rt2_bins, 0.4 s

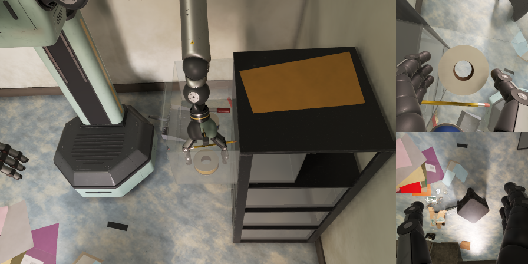R 554 78 938, 0 0 -100, 0 100 0, 126, tips 0 -75 145, 23 74 147, 0 74 147, -23 74 147. L 404 598 698, 42 8 -90, 12 -99 -3, 98, tips 0 59 145, 23 -57 146, 0 -57 146, -23 -57 147. Camera 897 646 1560, -57 -7 -82, -2 100 -8

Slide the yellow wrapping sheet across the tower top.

0 128 128 128 128 128 128 0 128 128 128 128 128 128 128 128 128 128 128 128 128 128 154 127 126 128 57 128 128 128 128 128 128 128 128 128 128 128 128
